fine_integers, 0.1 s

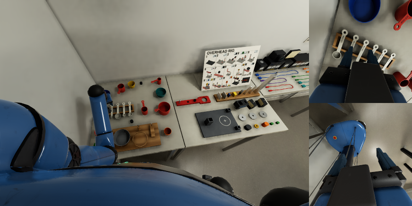R 123 -215 54, 0 0 -100, 0 -100 0, 94. L 462 420 79, 21 15 -97, 58 -81 0, 46. Base. Head 12 58. Camera 98 14 807, 52 11 -85, 21 -98 0
12279,-21531,5425,-31414,1,-1,9400,46159,41964,7929,-28943,-9326,-3734,4566,0,0,0,2093,10108

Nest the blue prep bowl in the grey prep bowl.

12267,-21534,5425,-31418,1,3,9400,49924,45419,7799,-28902,-9317,-3834,4566,3,-10,-3,2089,10104
